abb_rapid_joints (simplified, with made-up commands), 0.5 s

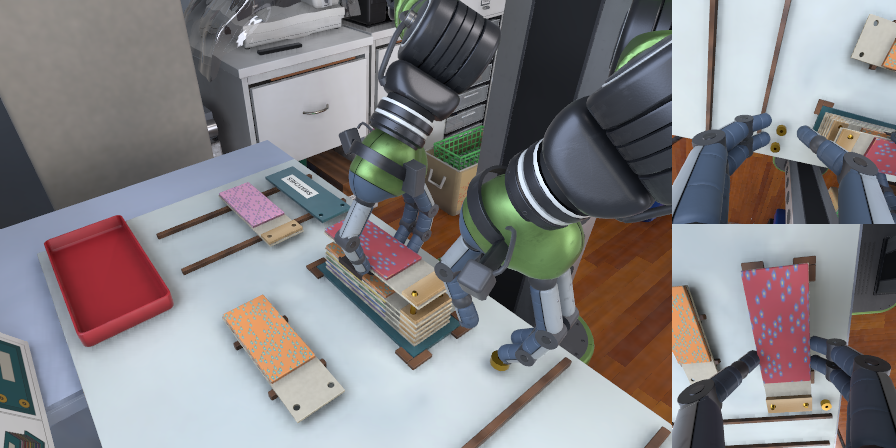R joints -50 16 82 -31 -72 -128, 462 150 88, 0 0 -100, -100 -1 0, 51, tips 0 -34 145, 12 34 147, -12 34 146. L joints 23 6 100 42 -110 90, 479 315 117, 0 0 -100, 18 -98 0, 28, tips 0 23 145, 12 -22 146, -12 -22 146. Torso joints 663. Base. Camera 749 465 446, -46 -66 -60, -81 59 -3
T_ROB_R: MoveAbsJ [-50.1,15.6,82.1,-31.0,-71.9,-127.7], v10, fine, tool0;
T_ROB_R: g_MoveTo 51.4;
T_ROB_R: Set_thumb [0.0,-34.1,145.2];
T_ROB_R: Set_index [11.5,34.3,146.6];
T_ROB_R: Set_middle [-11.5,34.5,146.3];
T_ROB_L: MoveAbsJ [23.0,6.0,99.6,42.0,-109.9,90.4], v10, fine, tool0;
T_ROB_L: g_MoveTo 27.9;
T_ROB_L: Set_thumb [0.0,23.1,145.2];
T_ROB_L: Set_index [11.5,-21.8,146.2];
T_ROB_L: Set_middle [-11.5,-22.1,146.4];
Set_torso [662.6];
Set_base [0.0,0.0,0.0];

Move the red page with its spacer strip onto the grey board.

T_ROB_R: MoveAbsJ [-50.1,15.7,84.4,-30.6,-74.0,-129.1], v30, fine, tool0;
T_ROB_R: g_MoveTo 36.8;
T_ROB_R: Set_thumb [0.0,-27.5,144.2];
T_ROB_R: Set_index [11.5,28.9,145.8];
T_ROB_R: Set_middle [-11.5,29.1,145.6];
T_ROB_L: g_MoveTo 28.2;
T_ROB_L: Set_index [11.5,-21.3,146.2];
T_ROB_L: Set_middle [-11.5,-22.2,146.2];
Set_base [0.1,-0.1,0.0];
